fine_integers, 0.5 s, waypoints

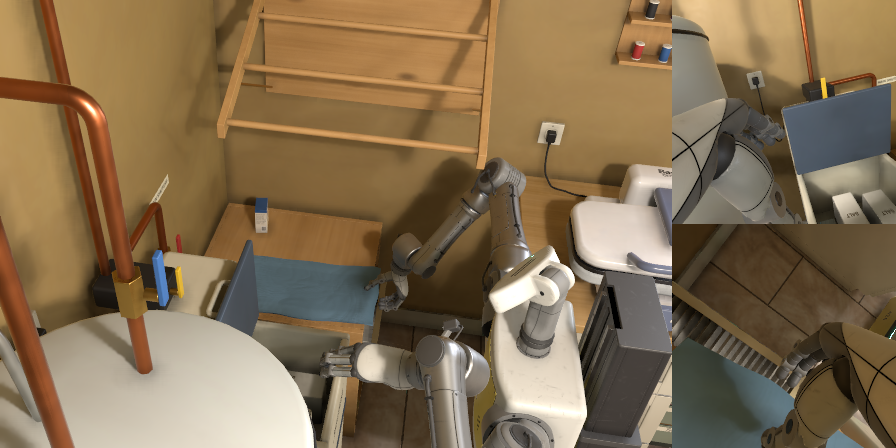R 404 -605 -2, 74 0 -67, -67 0 -74, 56, tips 12 11 134, 25 83 136, 7 83 136, -11 83 132. L 389 166 555, 34 -40 -85, -94 -12 -32, 104, tips 9 10 133, 25 -112 135, 6 -113 135, -11 -113 131. Camera 329 1039 1595, 10 -77 -63, -99 -16 4
40367,-60480,-195,-17224,17266,-7666,5570,1208,1109,13429,2506,8347,13575,663,8252,13553,-1131,8332,13165,38856,16600,55512,21488,-20393,8363,10370,877,992,13309,2491,-11246,13485,647,-11255,13531,-1139,-11328,13127

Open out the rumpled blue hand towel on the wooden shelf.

40695,-60418,695,-17230,17253,-7654,4641,1212,1102,13428,2506,7200,13577,660,7237,13553,-1128,7219,13166,38854,16622,55506,21482,-20381,8378,10370,877,989,13310,2492,-11248,13484,647,-11253,13532,-1140,-11328,13127
